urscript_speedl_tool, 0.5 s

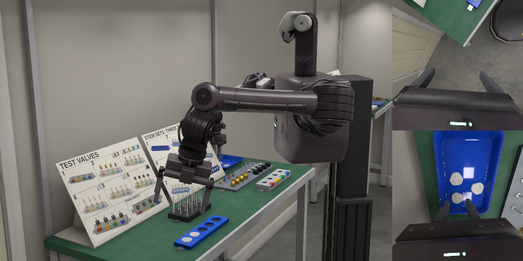R 78 671 2312, 0 100 0, 89 0 -45, 39. L -50 458 1173, -24 96 12, 97 25 -2, 110. Base. Camera 1519, 0 22 97, 100 2 0

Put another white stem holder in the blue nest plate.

speedl(in_tool([0.002, 0.000, 0.054, 0.01, 0.01, -0.02]), a=5) # right
rq_move(165) # right
speedl(in_tool([0.000, 0.000, 0.000, 0.00, 0.00, 0.00]), a=5) # left
rq_move(0) # left
set_base([0.000, 0.000, 0.000])
